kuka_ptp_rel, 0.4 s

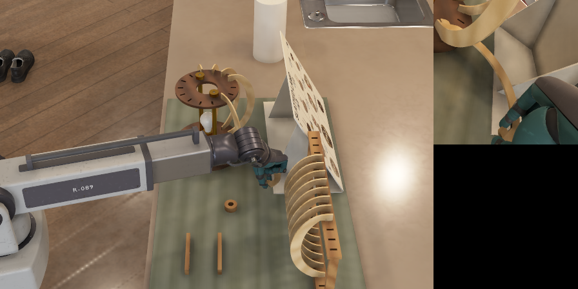R joints -1 88 122 23 -60 -55, 730 86 987, 7 -11 -99, 68 74 -3, 0, tips 15 34 121, 16 62 122, 7 32 70, -8 29 64, -17 31 57. Torso joints 709. Base. Camera 277 -1150 2233, 19 74 -65, 97 -26 -1

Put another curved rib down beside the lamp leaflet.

PTP_REL {A1 0.15, A2 -0.01, A3 -9.6, A4 -2.93, A5 2.05, A6 5.97}
